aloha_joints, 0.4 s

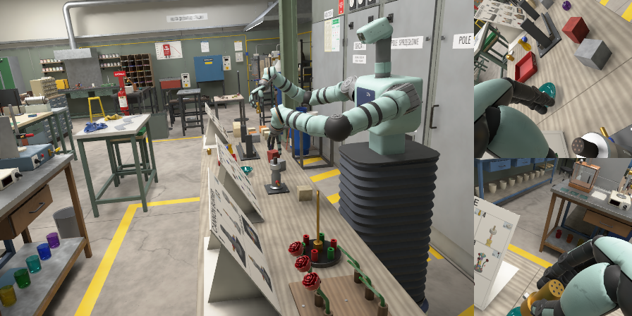R joints 45 62 -7 96 111 -96 64, 524 -292 352, -3 50 -86, 100 7 0, 10, tips 12 27 105, 20 48 105, 4 50 105. L joints 72 38 -62 90 105 -69 5, 488 1 191, -1 1 -100, -26 97 1, 81, tips 13 10 103, 20 -88 105, 5 -89 105. Torso joints 342. Base. Camera 716 1447 629, -3 -95 -30, -100 6 -8
[1.254, 0.666, -1.077, 1.570, 1.841, -1.201, 0.083, 1.00, 0.013, 0.010, 0.103, 0.020, -0.088, 0.105, 0.005, -0.089, 0.105, 0.793, 1.081, -0.120, 1.682, 1.940, -1.683, 1.125, 0.13, 0.012, 0.027, 0.105, 0.020, 0.048, 0.105, 0.004, 0.050, 0.105, 0.342, 0.000, 0.000, 0.000]

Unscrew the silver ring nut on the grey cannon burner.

[1.229, 0.601, -1.042, 1.435, 2.010, -1.303, -0.232, 0.75, 0.013, -0.002, 0.104, 0.020, -0.075, 0.106, 0.005, -0.078, 0.105, 0.793, 1.082, -0.120, 1.682, 1.941, -1.684, 1.125, 0.00, 0.012, 0.041, 0.100, 0.018, 0.042, 0.103, 0.004, 0.043, 0.102, 0.342, 0.000, 0.000, 0.000]
